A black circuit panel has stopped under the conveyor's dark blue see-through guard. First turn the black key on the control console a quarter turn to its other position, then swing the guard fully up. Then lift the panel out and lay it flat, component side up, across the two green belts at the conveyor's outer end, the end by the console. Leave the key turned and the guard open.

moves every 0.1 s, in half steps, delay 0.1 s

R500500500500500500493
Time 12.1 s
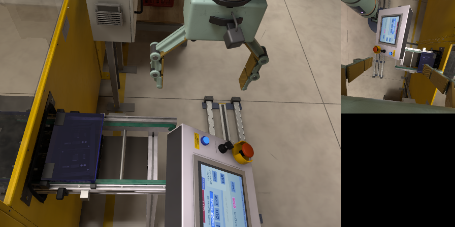C557 R527627351500600500400500497176e609504275

R507506500498508501500
R519514501495520503483
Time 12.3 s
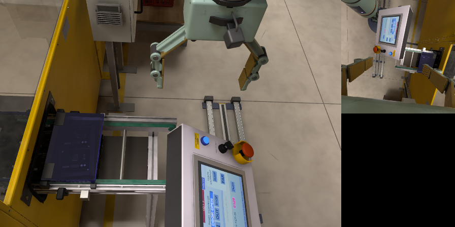C557 R527627351500600500400500499169e609504275

R534522499490534503500
R546530499487544505485
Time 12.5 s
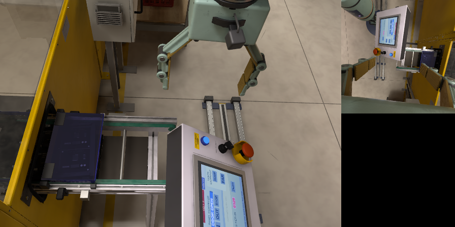C557 R532630351498600496401498516154e610504275

R548534500485552506500
R551534500485552506486
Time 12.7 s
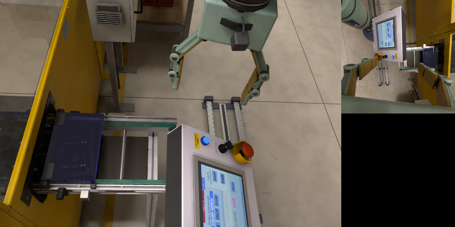C557 R536633351495600492405497530146e613503276

R550534499485552506500
R550534499484552505486
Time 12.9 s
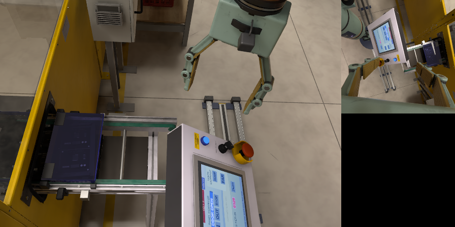C557 R541637351490599488413497549135e616503277

R549534501486552504500
R548536500486552504485
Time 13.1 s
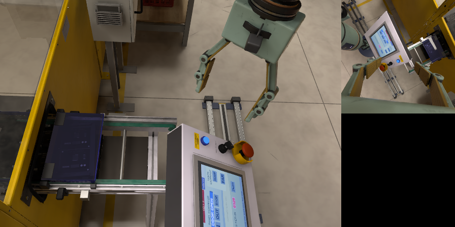C557 R547641351485598485424499565123e619503278

R548536500487552505500
R548536500487550505485
